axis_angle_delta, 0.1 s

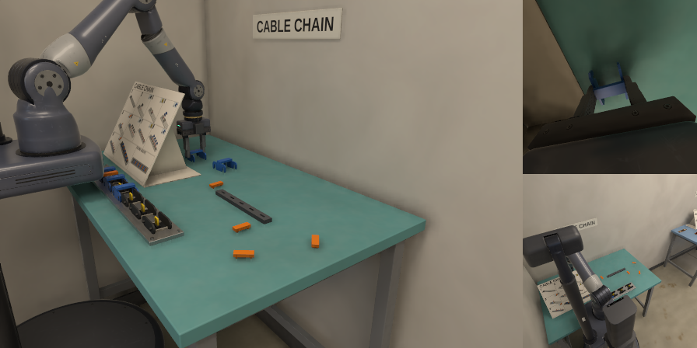R 524 97 29, 1 0 -100, 100 2 1, 51. Base. Camera -75 -1103 414, 57 75 -33, 80 -60 1

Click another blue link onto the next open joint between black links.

position: 0.0 0.0 1.9; gripper: 4.1
